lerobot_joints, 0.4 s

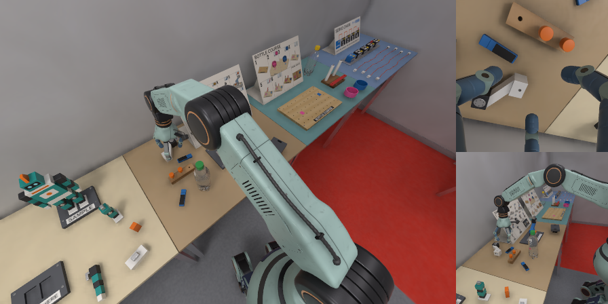R joints -23 53 59 5 61 -88, 563 291 142, -7 12 -99, -31 94 13, 76, tips 0 -46 146, 40 23 146, -40 23 146. Torso joints 262. Base. Camera 42 188 780, 55 -18 -82, -30 -95 0
{"j1.pos": -23.5, "j2.pos": 53.3, "j3.pos": 59.3, "j4.pos": 5.1, "j5.pos": 60.5, "j6.pos": -87.7, "grip.pos": 53, "thumb_x.pos": 0.0, "thumb_y.pos": -46.1, "thumb_z.pos": 146.3, "index_x.pos": 39.7, "index_y.pos": 22.7, "index_z.pos": 146.4, "middle_x.pos": -39.6, "middle_y.pos": 22.7, "middle_z.pos": 146.3, "t1.pos": 262.2, "forward.pos": 0.0, "left.pos": 0.0, "turn_left.pos": 0.0}

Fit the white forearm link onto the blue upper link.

{"j1.pos": -26.0, "j2.pos": 64.2, "j3.pos": 47.9, "j4.pos": -3.9, "j5.pos": 52.5, "j6.pos": -87.3, "grip.pos": 53, "thumb_x.pos": 0.0, "thumb_y.pos": -46.2, "thumb_z.pos": 146.1, "index_x.pos": 39.7, "index_y.pos": 23.1, "index_z.pos": 146.1, "middle_x.pos": -39.6, "middle_y.pos": 22.8, "middle_z.pos": 146.1, "t1.pos": 262.1, "forward.pos": 0.0, "left.pos": -0.1, "turn_left.pos": 0.0}
